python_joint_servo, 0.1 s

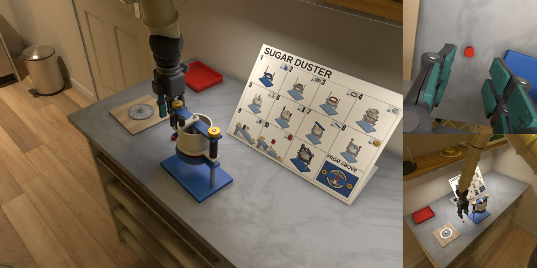R joints 133 9 -5 116 -10 -16 30, 644 -317 103, 1 0 -100, -51 -86 0, 44. Torso joints 773. Base. Camera -46 -655 680, 72 25 -65, 33 -94 0
arm.servo_j([2.322, 0.162, -0.084, 2.025, -0.175, -0.280, 0.529])
arm.gripper.move(0.044)
torso.move(0.773)
base.move(0.000, 0.000, 0.000)

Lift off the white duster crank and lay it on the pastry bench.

arm.servo_j([2.419, 0.164, -0.096, 2.056, -0.172, -0.349, 0.517])
